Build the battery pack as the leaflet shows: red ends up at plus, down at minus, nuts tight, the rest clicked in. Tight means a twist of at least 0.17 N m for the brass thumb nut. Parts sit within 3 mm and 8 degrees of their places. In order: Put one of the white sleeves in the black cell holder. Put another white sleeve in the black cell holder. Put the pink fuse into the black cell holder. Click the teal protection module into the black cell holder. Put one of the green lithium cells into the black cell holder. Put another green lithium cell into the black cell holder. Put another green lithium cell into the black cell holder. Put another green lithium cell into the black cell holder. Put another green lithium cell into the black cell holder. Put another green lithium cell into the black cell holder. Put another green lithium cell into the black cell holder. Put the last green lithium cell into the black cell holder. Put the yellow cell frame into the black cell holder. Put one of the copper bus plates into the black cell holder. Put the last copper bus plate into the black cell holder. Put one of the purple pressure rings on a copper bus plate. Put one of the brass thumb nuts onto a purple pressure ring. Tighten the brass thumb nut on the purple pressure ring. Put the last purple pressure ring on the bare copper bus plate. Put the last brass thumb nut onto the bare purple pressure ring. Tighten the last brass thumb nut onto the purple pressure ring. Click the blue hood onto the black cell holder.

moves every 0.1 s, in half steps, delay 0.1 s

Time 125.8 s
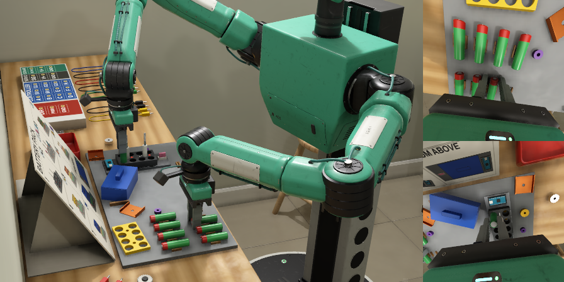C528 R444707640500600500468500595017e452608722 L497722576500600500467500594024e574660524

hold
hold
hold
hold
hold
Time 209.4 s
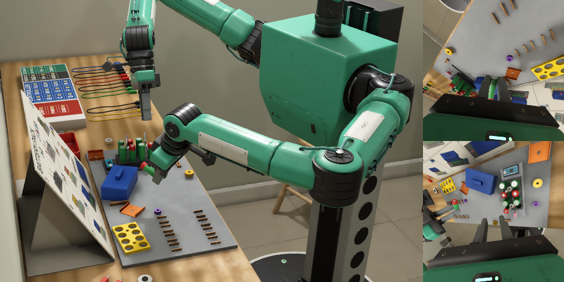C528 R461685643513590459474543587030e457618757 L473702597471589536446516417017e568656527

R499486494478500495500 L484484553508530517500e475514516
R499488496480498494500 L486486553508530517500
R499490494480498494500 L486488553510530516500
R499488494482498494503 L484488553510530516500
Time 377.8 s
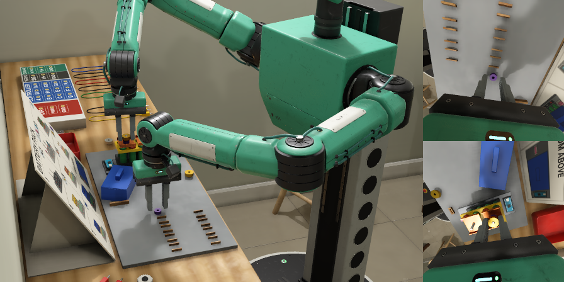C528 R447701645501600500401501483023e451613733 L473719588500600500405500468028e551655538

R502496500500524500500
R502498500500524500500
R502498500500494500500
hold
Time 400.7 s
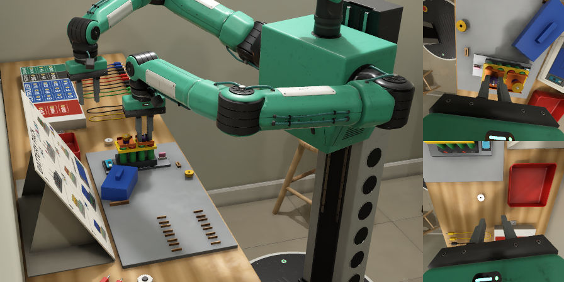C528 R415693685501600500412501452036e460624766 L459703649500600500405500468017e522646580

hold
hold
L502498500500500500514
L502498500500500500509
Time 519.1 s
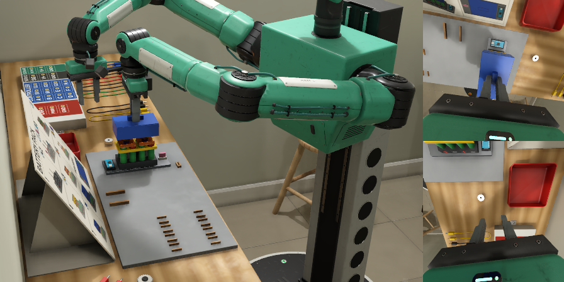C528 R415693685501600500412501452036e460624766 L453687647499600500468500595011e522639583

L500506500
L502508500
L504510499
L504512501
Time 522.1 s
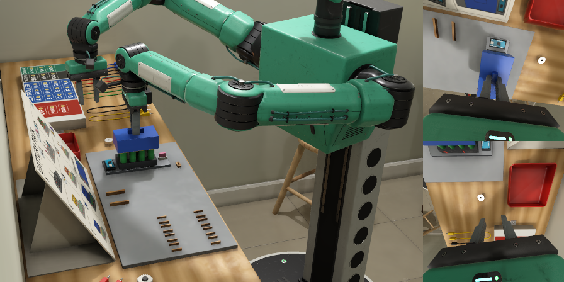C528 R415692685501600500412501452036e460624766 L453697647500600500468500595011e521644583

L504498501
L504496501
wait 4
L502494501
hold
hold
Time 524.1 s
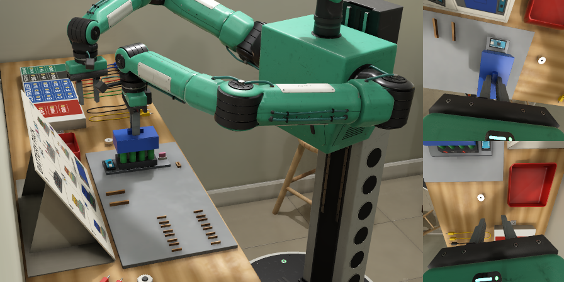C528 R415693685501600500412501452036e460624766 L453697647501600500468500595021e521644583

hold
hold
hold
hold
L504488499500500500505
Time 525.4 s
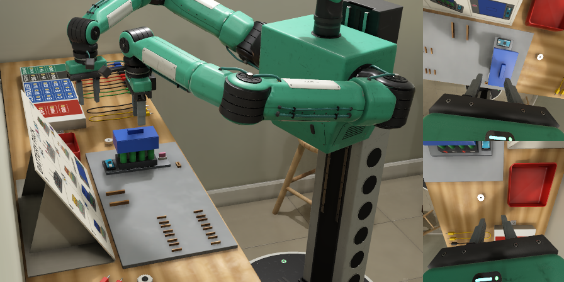C528 R415693685501600499412501452036e460624766 L458684640500600500468500595057e524638577

L558482423500500500505
L558480423
L556480423500500498504
L551482427
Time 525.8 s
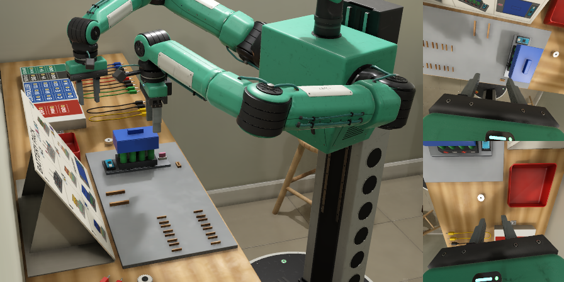C528 R415693685501600500412501452036e460624766 L469680624500600500468500595066e533636560

L544486434502500500503
L539486446
L533486457
L524490472
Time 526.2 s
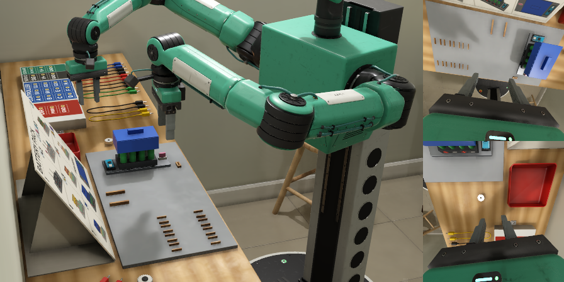C528 R415692685501600500412501452036e460624766 L478677611500600501468499595069e544636548

L514494482
L508496492
hold
hold
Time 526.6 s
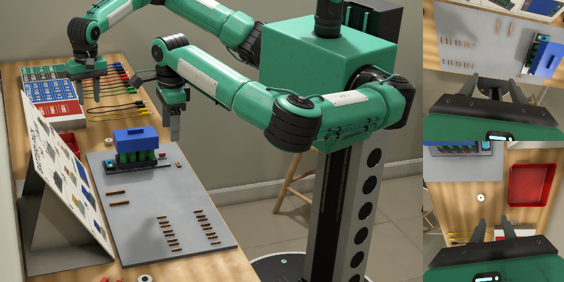C528 R415693685501600500412501452036e460624766 L480676608500600501468499595069e547636544

hold
hold
hold
hold
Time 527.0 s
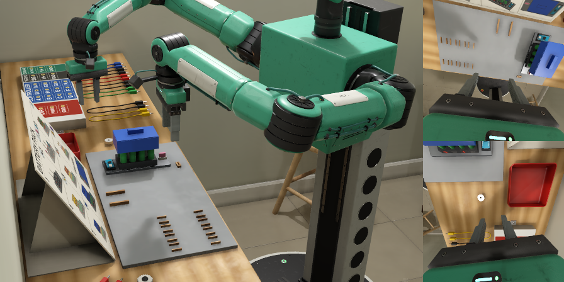C528 R415693685501600500412501452036e460624766 L480676608500600501468499595069e547636544

hold
hold
hold
hold
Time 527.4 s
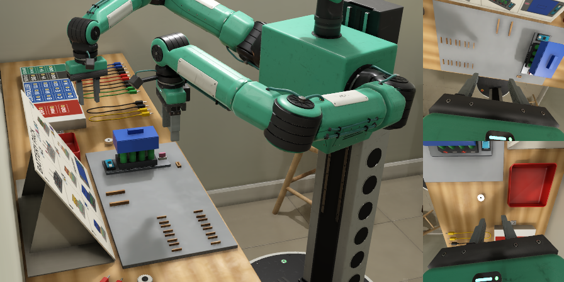C528 R415693685501600500412501452036e460624766 L480676608500600501468499595069e547636544

done
